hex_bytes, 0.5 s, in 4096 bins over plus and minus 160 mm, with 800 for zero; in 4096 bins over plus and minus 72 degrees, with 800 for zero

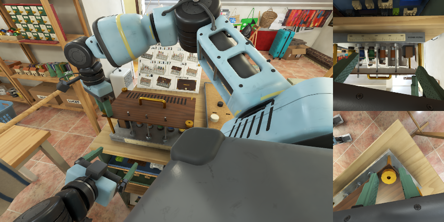R -226 330 398, 2 100 0, -77 1 64, 39. L -151 381 228, 21 45 87, -92 -20 33, 110. Base. Head -55 40. Camera 1336, 0 64 77, 100 0 0

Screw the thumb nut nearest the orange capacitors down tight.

7FA8028047FC7F44E3A44800800800800800800000800800800800800
